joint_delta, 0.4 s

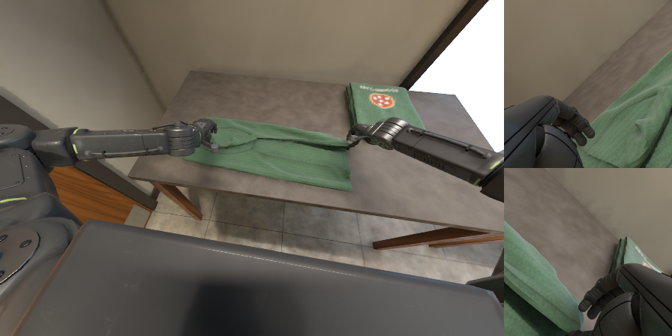R joints 76 57 -100 90 45 -39 58, 601 -307 62, 6 0 -100, 100 0 6, 22, tips 13 22 105, 17 56 106, 3 57 105, -11 57 102, -24 59 92. L joints 70 65 -96 127 14 -62 86, 498 218 113, 26 0 -97, -97 0 -26, 35, tips 13 -15 105, 18 -64 105, 3 -63 105, -10 -64 102, -23 -65 92. Torso joints 754. Base. Camera 120 10 588, 50 8 -86, 16 -99 0

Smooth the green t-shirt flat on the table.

R480493490490512502494499t500500500i500499500m500499500l500500500 L500500500500499500500501t500500500i500500500r499501501l500500500 B500500500
